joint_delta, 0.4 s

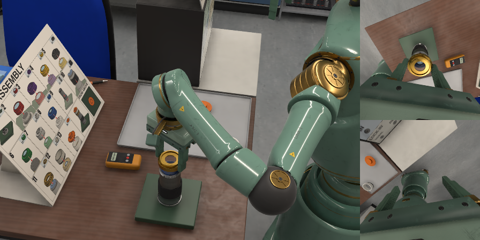R joints 125 44 -81 129 -106 122 -134, 381 -158 263, 0 0 -100, 0 -100 0, 110. L joints 136 103 -107 122 140 -132 151, 353 486 166, 0 0 -100, 99 -13 0, 59. Torso joints 194. Base. Camera -88 1172 1032, 39 -63 -67, -84 -55 3

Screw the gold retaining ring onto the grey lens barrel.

R500500499500499500500500 L501504488502482513489496 B500500500
